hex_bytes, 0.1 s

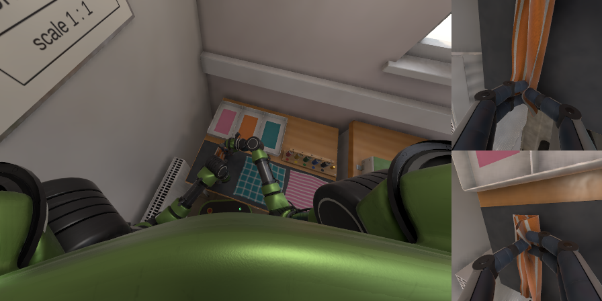R -9 824 365, -40 91 13, 86 42 -29, 0, tips 0 -6 143, 12 7 145, -12 7 144. L -65 826 202, -39 91 13, 86 42 -29, 0, tips 0 5 142, 12 -7 145, -12 -7 145. Base. Head -3 66. Camera 877, 0 91 41, 100 0 0

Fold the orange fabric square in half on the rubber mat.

7F382B80E83F8027FFFFF8008008008008008008008008007FF82F80B83E7F1809FFF800800800800800800800800800800800800800800
